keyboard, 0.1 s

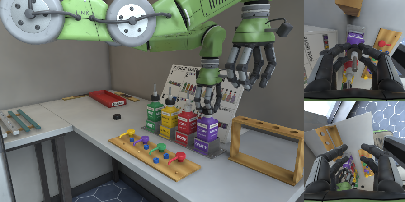R 236 120 581, 0 100 0, -89 0 -46, 32, tips 18 -24 146, 18 24 146, -18 24 146, -18 -24 147. L 192 260 818, 0 100 0, -65 0 -76, 16, tips 19 16 146, 18 -16 146, -18 -17 145, -18 18 146. Base. Camera 1220, -1 27 96, 100 3 0

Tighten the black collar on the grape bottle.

L> a1 q1 thumb 0 1 1 middle 0 -1 1
